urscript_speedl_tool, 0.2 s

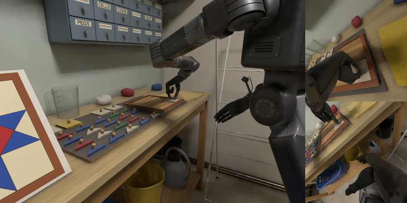R 355 314 863, -71 45 -54, -36 42 83, 96, tips 15 -12 123, 21 106 124, 4 106 125, -13 107 122, -28 104 102. L 116 260 1061, 0 100 0, 95 0 -31, 4, tips 15 -33 124, 16 -61 126, 6 -44 69, -10 -41 61, -21 -40 55. Base. Camera 305, 0 26 97, 100 1 0

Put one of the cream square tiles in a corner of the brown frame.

speedl(in_tool([0.000, 0.000, 0.000, 0.00, 0.00, 0.00]), a=5) # right
rq_move(0) # right
set_thumb([0.000, 0.000, 0.000]) # right
set_index([0.000, 0.000, 0.000]) # right
set_middle([0.000, 0.000, 0.000]) # right
set_ring([0.000, 0.000, 0.000]) # right
set_little([0.000, 0.000, 0.000]) # right
speedl(in_tool([0.000, 0.000, 0.000, 0.00, 0.00, 0.00]), a=5) # left
rq_move(234) # left
set_thumb([-0.001, 0.011, 0.000]) # left
set_index([-0.003, -0.016, -0.001]) # left
set_middle([0.000, 0.000, 0.000]) # left
set_ring([0.000, 0.000, 0.000]) # left
set_little([0.000, 0.000, 0.000]) # left
set_base([0.000, 0.000, 0.00])
